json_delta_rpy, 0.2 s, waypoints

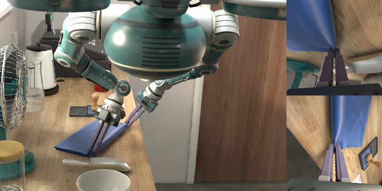R 407 30 28, 20 54 -82, 43 71 56, 4. L 164 168 28, -39 40 -83, -54 -83 -15, 4. Camera -1272 170 697, 94 -11 -31, -10 -99 5

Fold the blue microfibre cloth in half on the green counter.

{"right": {"position": {"x": -4.6, "y": -9.3, "z": -1.5}, "rotation": {"roll": -1.3, "pitch": 0.8, "yaw": 0.7}, "grip": 0.00}, "left": {"position": {"x": -5.7, "y": -11.6, "z": -1.6}, "rotation": {"roll": -0.6, "pitch": 0.1, "yaw": 0.6}, "grip": 0.03}}
